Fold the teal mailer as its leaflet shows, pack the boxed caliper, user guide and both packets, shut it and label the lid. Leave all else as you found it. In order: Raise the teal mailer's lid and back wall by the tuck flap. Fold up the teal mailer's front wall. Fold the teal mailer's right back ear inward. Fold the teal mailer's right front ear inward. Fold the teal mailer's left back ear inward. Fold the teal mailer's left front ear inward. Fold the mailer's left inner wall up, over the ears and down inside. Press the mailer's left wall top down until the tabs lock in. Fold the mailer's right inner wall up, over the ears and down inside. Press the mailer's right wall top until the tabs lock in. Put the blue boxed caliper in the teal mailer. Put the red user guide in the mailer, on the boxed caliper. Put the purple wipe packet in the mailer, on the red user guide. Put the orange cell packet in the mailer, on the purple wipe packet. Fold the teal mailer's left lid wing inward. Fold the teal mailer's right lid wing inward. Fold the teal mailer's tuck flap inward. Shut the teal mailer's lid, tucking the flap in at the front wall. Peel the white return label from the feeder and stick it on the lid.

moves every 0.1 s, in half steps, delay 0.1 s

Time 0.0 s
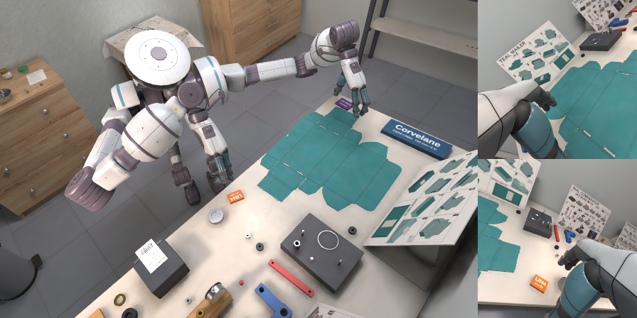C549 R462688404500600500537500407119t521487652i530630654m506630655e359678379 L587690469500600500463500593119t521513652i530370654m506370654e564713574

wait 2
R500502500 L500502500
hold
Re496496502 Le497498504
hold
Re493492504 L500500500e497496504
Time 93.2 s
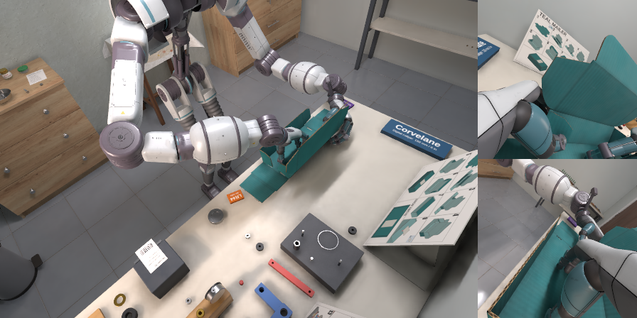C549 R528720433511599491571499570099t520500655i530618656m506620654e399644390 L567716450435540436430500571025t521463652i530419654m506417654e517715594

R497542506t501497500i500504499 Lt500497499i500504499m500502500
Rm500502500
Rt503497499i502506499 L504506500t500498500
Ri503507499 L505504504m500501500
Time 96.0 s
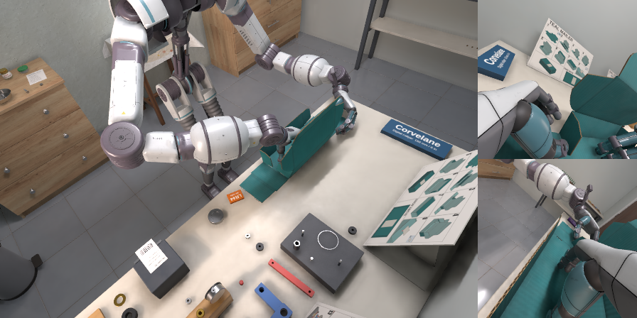C549 R528720434511599491571498570106t518496654i528620655m506623655e400644390 L575716468435541436430500571042t521473653i530411655m506411655e519712604

L467494599
L466498598501502502500
L462502598e445484584
L451502590
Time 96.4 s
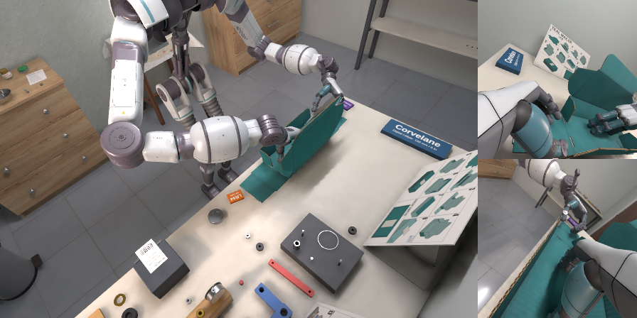C549 R528720435511599491571498570106t517495653i528620655m506623655e400644390 L567714489436541436429500571042t521473653i530411655m506411655e510710624

L437504577
L424508545
L423510512
L446508479
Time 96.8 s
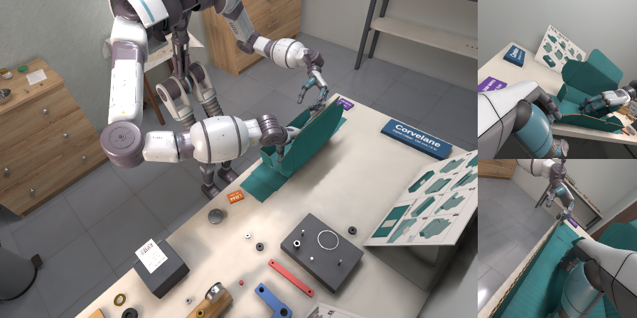C549 R528720435511599491571498570107t517495653i527620655m506623655e400644391 L552715503435541436429500571042t521473653i530411655m506411655e495707639

L478506459
L511506458
L531506461
L536504458
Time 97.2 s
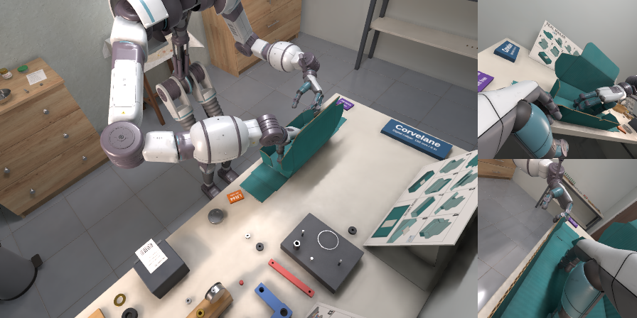C549 R528720435511599491571498570107t517495653i527621655m506623655e400644391 L548716496435541436430500571042t521473653i530411655m506411655e493709637

L530504450
L515504444i500499500
L500502441
L486504444i500497500e500518462
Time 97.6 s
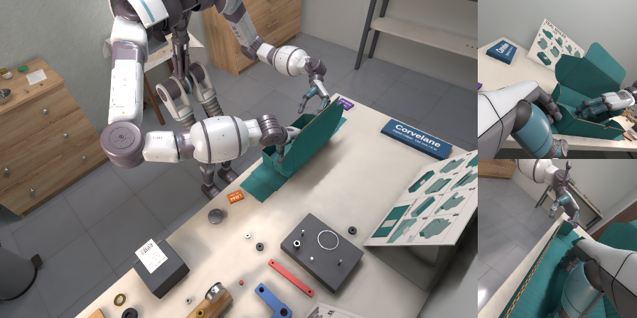C549 R528720435511599491571498570107t517495653i527621655m506623655e400644391 L553716486434540436430500572041t521473653i530413655m506411655e500711629

L477504453t500500501i500501500m500502500e489516467
L478504467t500497501m500504500
L485502476t500497500m500501500
L489504483t500494499i500504499m500502499
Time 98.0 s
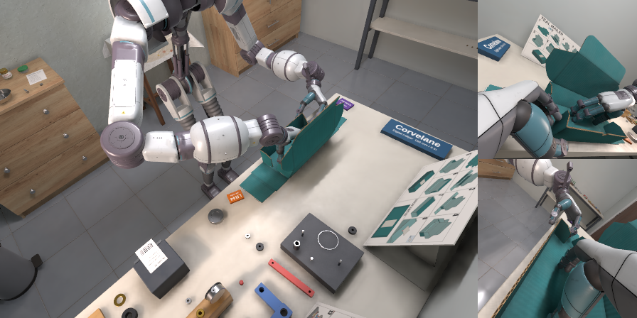C549 R528720435511599491571498570107t517495653i528621655m506623655e400644391 L548716478435541436430500571038t521472654i530413655m506413655e499714622

L491504487
L490504490t500496499i500504499m500502499
L489504492m500502500
L487504493i500502500
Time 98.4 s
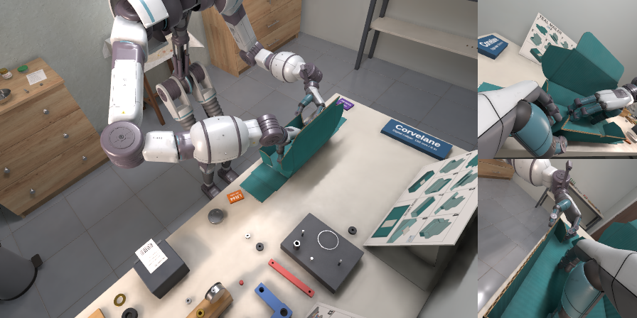C549 R528720435511599491571498570107t517494653i528621655m506623655e400644391 L546716476435541436430500571030t522466652i530418653m506415654e498715621

L489502492t500499500
L490502494t500499500m500501500
L494504497t500498500i500501500
L498506496t500499500
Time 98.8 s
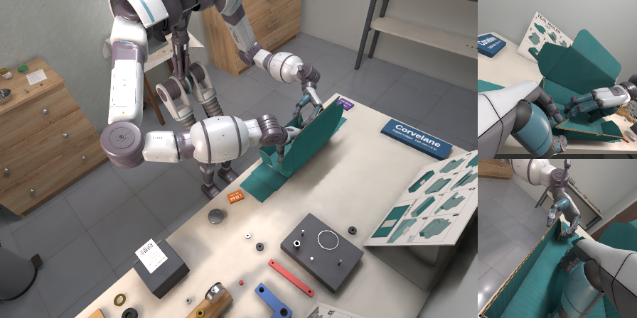C549 R528720435511599491571498570107t517494653i528621655m506623655e400644391 L543716475435541436430500571028t522465652i530419654m506416654e497715621

hold
L503504496
L501502497
hold
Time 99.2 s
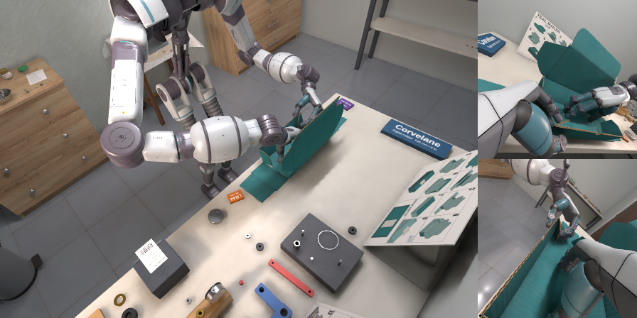C549 R528720435511599491571498570107t517494653i528621655m506623655e400644391 L542716475435541436430500571026t522464652i530420653m506416654e496715621

hold
Lt500499500i500501500m500502500
hold
Li500501500
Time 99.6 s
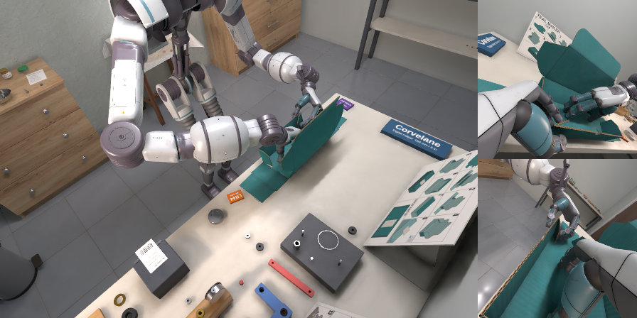C549 R528720435511599491571498570107t517494653i528621655m506623655e400644391 L542716475435541436430500571025t522464652i530420653m506416654e496715621

Lt500499500i500501500m500502500
Lt500499500i500501500
Lt500498500i500501500
Li500501500m500502499
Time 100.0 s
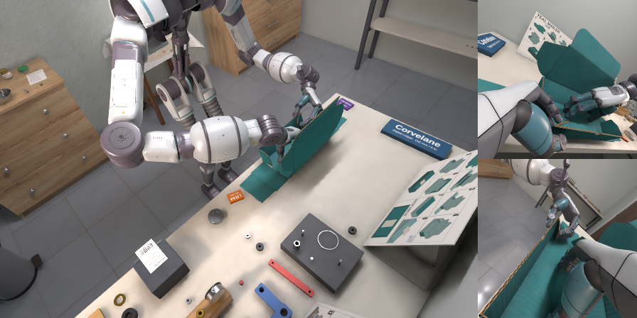C549 R528720435511599491571498570107t517494653i528621655m506623655e400644391 L542716475435541436430500571023t522463652i530421653m506417654e496715621

Li500501500m500503499
Li500501500
Lt500499500i500501500
Li500501500
Li500501500m500502500
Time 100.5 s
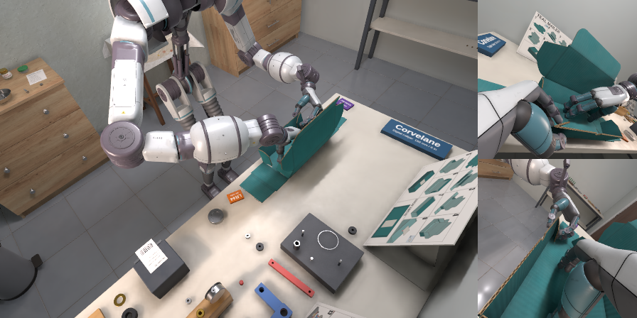C549 R528720435511599491571498570107t517494653i528621655m506623655e400644391 L542716475435541436430500571021t522461652i530423653m506419654e496715621

Li500501500
Lt499499500i500501500m500503500
Li500501500
Lt500498500i500501500
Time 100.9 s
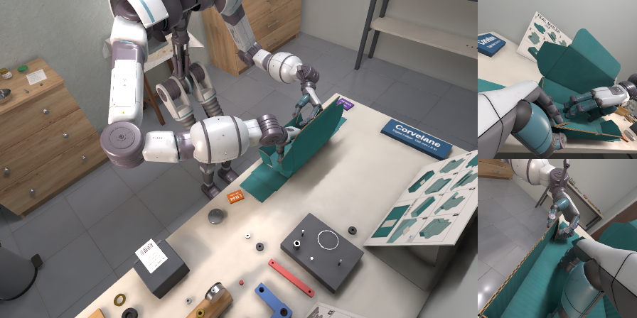C549 R528720435511599491571498570107t517494653i528621655m506623655e400644391 L542716475435541436430500571019t522461652i530424653m506419654e496715621

Li500501500m500503499
Lt500498500i500502500
Lt500497499i500502500m500503499
L508504498t500496499i500503500m500503499
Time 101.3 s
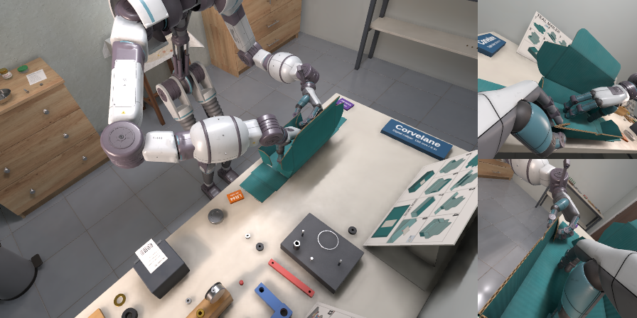C549 R528720435511599491571498570107t517494653i528621655m506623655e400644391 L542716475435541436430500571016t522459652i529425653m506421654e496715621

L512502498m500503499
L517502498
L518504499
L518504504t500499500m500499500
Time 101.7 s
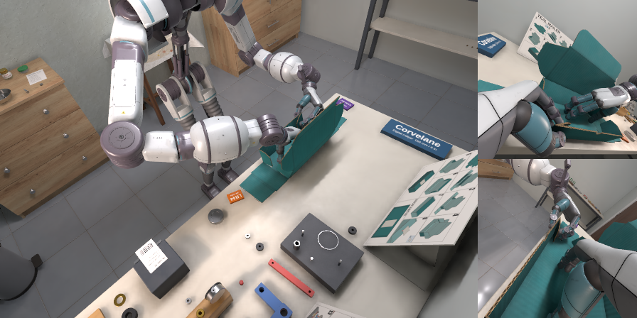C549 R528720435511599491571498570107t517495653i528621655m506623655e400644391 L544716475435541436430500571013t522458652i530427654m506423654e497715621

L520502507t500499500i500500499
L520502507t500500499i500499500m500498501
L521504509t500499499i500501500m500500501
L525504516i500501500m500499500
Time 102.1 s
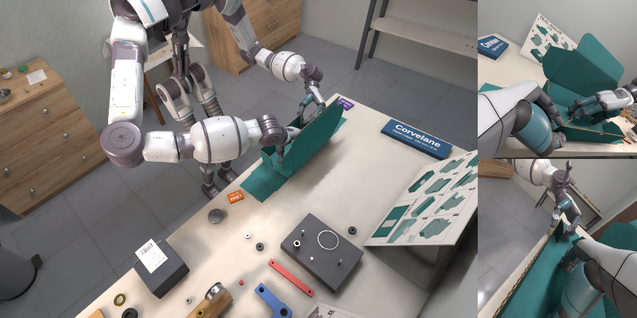C549 R528720435511599491571498570107t517494653i527621655m506623655e400644391 L547716477435541436430500571015t522460652i530426653m506422654e499714621

L537502526502500499500t500499500i500499500m500498500
L554494532504500495500t500503500i500494500m500494500
L567484537508500494500t500510500i500488500m500491500
L579470533516500487500t500512501i500487501m500491500
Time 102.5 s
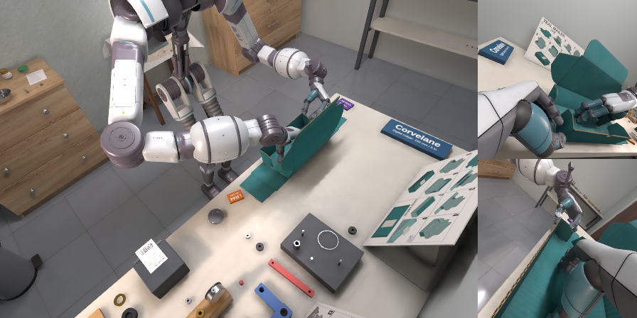C549 R528720435511599491571498570107t517494653i528621655m506623655e400644391 L554715482436543437430500571018t521461652i530425654m506419654e503712625

L585456527519500481500t500509501e583462515
L587450522522500477500i500495501e586458508
L579454516521500480500i500498500
L552470508514500488500t500501500
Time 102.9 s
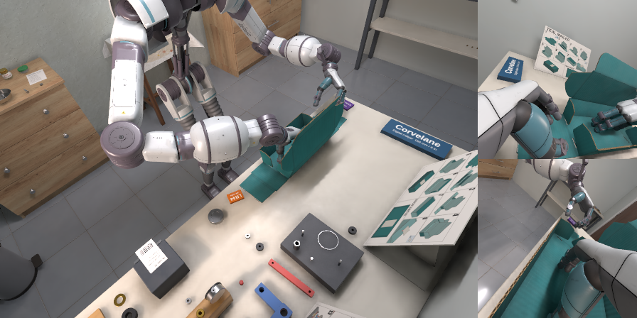C549 R528720435511599491571498570107t517494653i527621655m506623655e400644390 L571707489442558443430500571041t521472653i530412655m506411654e519704628

L521492500
hold
hold
hold
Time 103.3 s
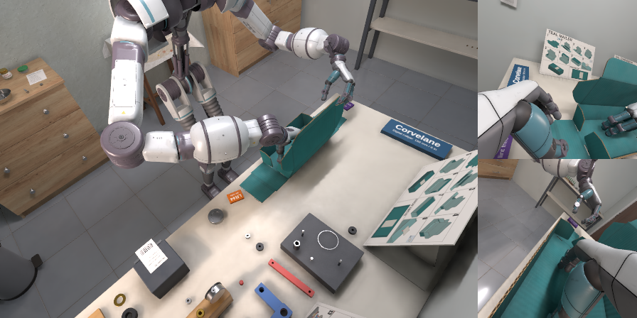C549 R528720435511599491571498570107t517494653i528621655m506623655e400644390 L578703491445564447430500571042t521473653i530411655m506411654e526700628

Lt500505501i499494501m500505498
Lt500517502i497481502m501520485
Lt500527501i494473501m501529465
Lt501530499i494469497m502527448
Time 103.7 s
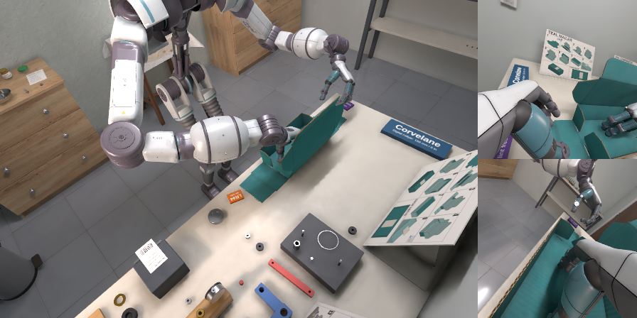C549 R528720435511599491571498570107t517494653i528621655m506623655e400644390 L578703491445564446430500571053t521484655i528397657m507426643e526700628

L504504498t500524497i495479496m501514462
Lt500514497m501504479
Lm501500492
hold
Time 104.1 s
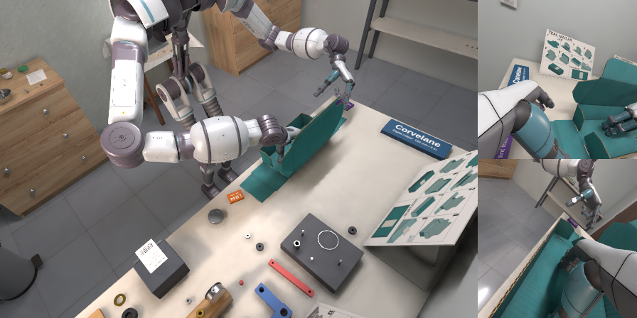C549 R528720435511599491571498570107t517494653i528621655m506623655e400644390 L578703491445564446430500571084t521513652i522371653m508446596e526700629

L503504496499502498500t500496501i500502500
L504504495498514492500i500505501m500500499
L506504494498524483500t500494501i500505501
L508502494497528481500t500493500i500507501
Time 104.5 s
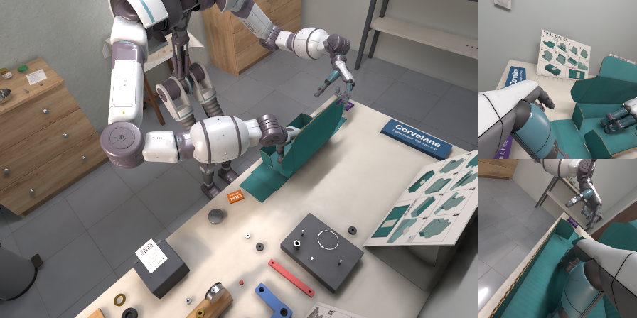C549 R528720435511599491571498570107t517494653i527621655m506623655e400644390 L578703491445566449435504576079t521510653i521374653m509446593e527700628

L508506494497530481500t500493500i500508501
L508504494496530480500t500495500i500507501
L508504494496530480500t500494500i500507500
L508504494497530481500t500494500
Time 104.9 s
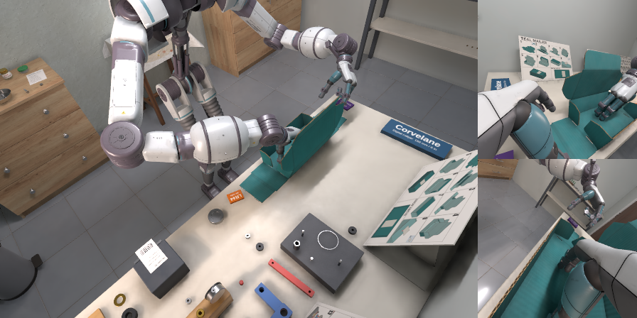C549 R528720435511599491571498570107t517494653i528621655m506623655e400644390 L579703491446574459454515588067t521502653i522384655m509446593e533697625

L508504494497530481500t500493500i500504500
L508506494499530480500t500492500i500505500
L508504494498530479500i500507500
L509502495496530480500t500494499i500509496
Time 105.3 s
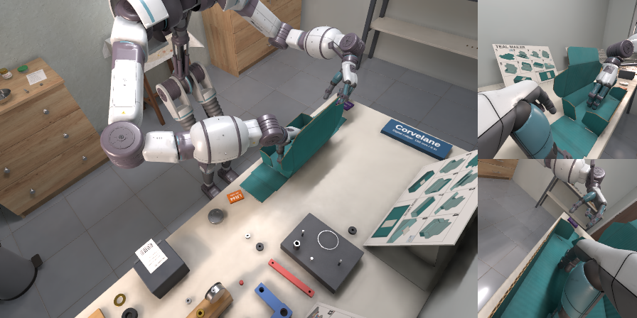C549 R528720435511599491571498570107t517494653i528621655m506623655e400644390 L580704490450581469478523595054t521493653i522391655m509446593e539695621

L504504495497530481500t501493494i501510490
L505506497497530481500t502490486i502509485
L506508494497530481500t502489482i501503492
L509512495499530480500t501495489i501503492
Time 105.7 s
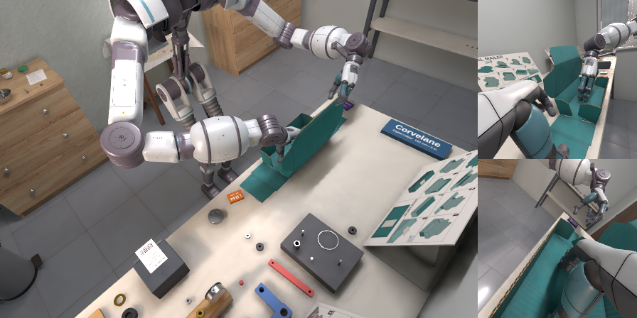C549 R528720435511599491571498570107t517494653i528621655m506623655e400644390 L581705491456587477504527596035t523481643i523405642m509446593e544692616

L508512494498530479500t500496493i501504494
L509514495496530480500
L504514495497530481500t500499498i500500498
L507514496497530481500t500501502i500501500
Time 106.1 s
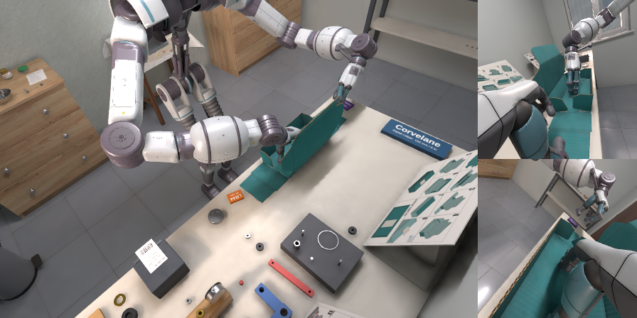C549 R528720435511599491571498570107t517494653i528621655m506623655e400644390 L582707490466593483529528592028t524475633i525408635m509446593e549690611

L509516495499530480500t500500503i500503500m500500499
L508516494499530480500t501500500i500501500m500501500
L506516494496530480500t500496498i500503500m500500501
L506516494496528480500i500502500
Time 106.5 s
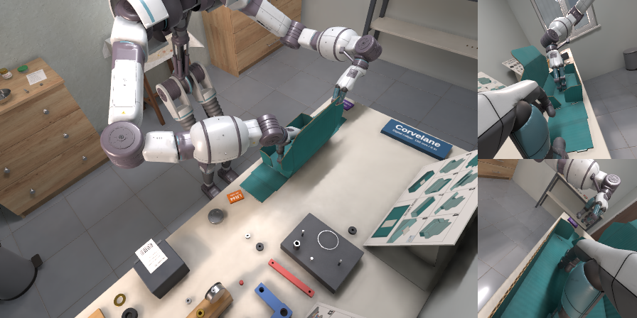C549 R528720435511599491571498570107t517494653i528621655m506623655e400644390 L583710490477596487553524582027t524475634i525410635m509446593e553688606

L506518494499526480500t500499499i500503500m500500499
L506522494500522487500t501497499i501505499m500500496
L504528495501514490500t500501500i500500501m500500499
L504532495502506495500t500499500i500498500m500500501
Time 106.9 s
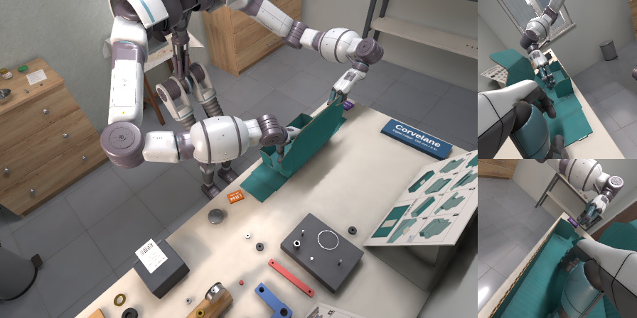C549 R528720435511599491571498570107t517494653i528621655m506623655e400644390 L584714490487598488569518570021t524472633i525415635m509446591e555686603

L503534496503502496500
L501538497i500499500m500500501
L500536496504500498500
L500524496
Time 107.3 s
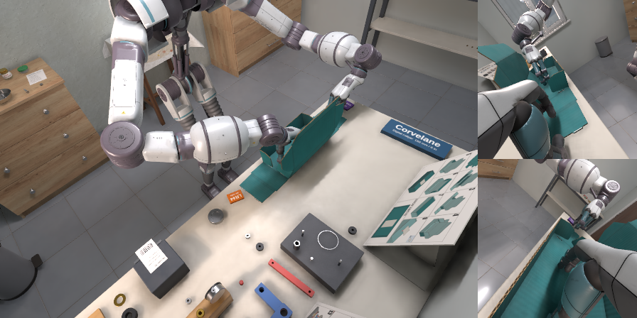C549 R528720435511599491571498570107t517494653i528621655m506623655e400644390 L584721490490599490571515569022t524471633i525412635m509446593e554687603

hold
hold
L503512496
L500518496
L499522494500500500500
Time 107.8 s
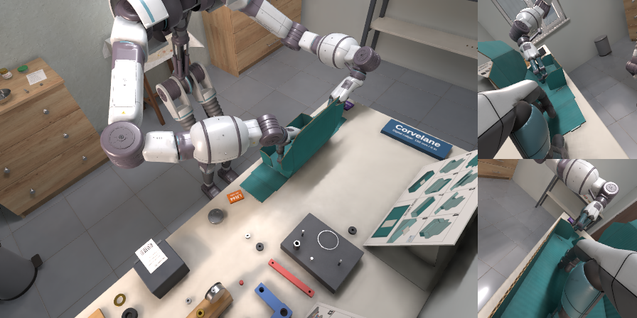C549 R528720435511599491571498570107t517494653i528621655m506623655e400644390 L584723490490599490571514569022t524471633i525412635m509446593e554688602

L501520493
L498514492
L494508489
L491508487t500501501
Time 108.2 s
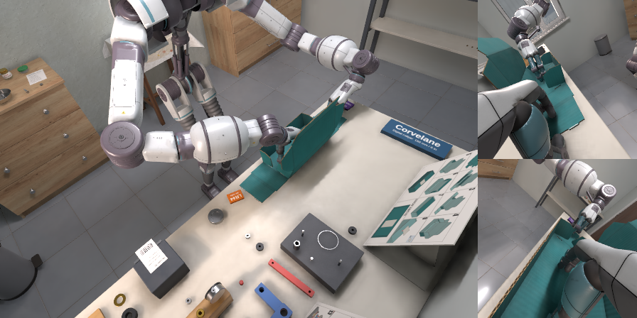C549 R528720435511599491571498570107t517494653i527621655m506623655e400644390 L583725489491599490571514569022t524471632i525412635m509446593e553689602

L492506486
L493502488
L493496490t499499501
L494492492
